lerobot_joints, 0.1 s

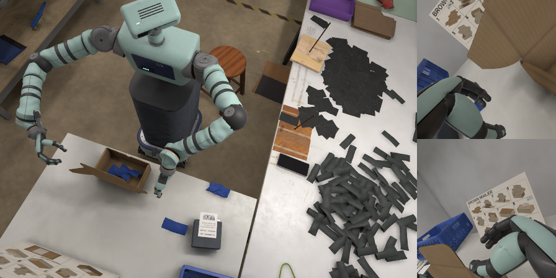R joints 54 66 -34 91 137 -34 36, 619 -180 999, -3 97 -24, 100 3 -1, 31, tips 13 17 104, 18 61 105, 4 61 105. L joints 114 65 -118 109 67 -50 102, 578 203 850, -1 0 -100, -100 3 1, 43, tips 12 -12 104, 18 -67 105, 3 -67 106. Torso joints 174. Base. Camera 819 379 1992, -42 -4 -91, -30 95 10
{"right_j1.pos": 53.7, "right_j2.pos": 65.6, "right_j3.pos": -34.0, "right_j4.pos": 91.3, "right_j5.pos": 136.7, "right_j6.pos": -34.5, "right_j7.pos": 36.1, "right_grip.pos": 38, "right_thumb_x.pos": 12.8, "right_thumb_y.pos": 17.5, "right_thumb_z.pos": 104.4, "right_index_x.pos": 17.7, "right_index_y.pos": 60.7, "right_index_z.pos": 105.1, "right_middle_x.pos": 3.5, "right_middle_y.pos": 60.8, "right_middle_z.pos": 105.5, "left_j1.pos": 114.2, "left_j2.pos": 64.6, "left_j3.pos": -118.4, "left_j4.pos": 108.6, "left_j5.pos": 67.3, "left_j6.pos": -49.5, "left_j7.pos": 101.9, "left_grip.pos": 53, "left_thumb_x.pos": 12.4, "left_thumb_y.pos": -11.8, "left_thumb_z.pos": 104.4, "left_index_x.pos": 17.7, "left_index_y.pos": -67.1, "left_index_z.pos": 105.3, "left_middle_x.pos": 3.3, "left_middle_y.pos": -66.9, "left_middle_z.pos": 105.5, "t1.pos": 173.7, "forward.pos": 0.0, "left.pos": 0.0, "turn_left.pos": 0.0}

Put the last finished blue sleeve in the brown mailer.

{"right_j1.pos": 53.6, "right_j2.pos": 65.5, "right_j3.pos": -34.0, "right_j4.pos": 91.2, "right_j5.pos": 136.7, "right_j6.pos": -34.6, "right_j7.pos": 36.0, "right_grip.pos": 38, "right_thumb_x.pos": 12.9, "right_thumb_y.pos": 18.0, "right_thumb_z.pos": 104.5, "right_index_x.pos": 17.7, "right_index_y.pos": 61.1, "right_index_z.pos": 105.1, "right_middle_x.pos": 3.5, "right_middle_y.pos": 60.8, "right_middle_z.pos": 105.0, "left_j1.pos": 111.7, "left_j2.pos": 63.9, "left_j3.pos": -120.4, "left_j4.pos": 99.5, "left_j5.pos": 67.7, "left_j6.pos": -41.5, "left_j7.pos": 93.4, "left_grip.pos": 58, "left_thumb_x.pos": 12.4, "left_thumb_y.pos": -9.4, "left_thumb_z.pos": 104.4, "left_index_x.pos": 17.7, "left_index_y.pos": -69.4, "left_index_z.pos": 105.3, "left_middle_x.pos": 3.3, "left_middle_y.pos": -69.4, "left_middle_z.pos": 105.5, "t1.pos": 174.0, "forward.pos": -0.1, "left.pos": 0.0, "turn_left.pos": 0.0}
